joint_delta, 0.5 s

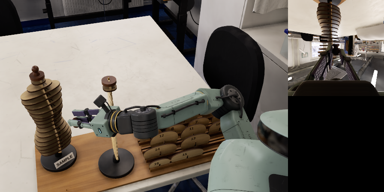R joints -23 112 -63 113 57 -74 -111, 291 604 311, 19 93 -32, -98 20 0, 20. Torso joints 616. Base. Camera -325 239 950, 76 19 -62, 24 -97 0

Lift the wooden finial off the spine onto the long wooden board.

R491489255601293624715492 B500500500
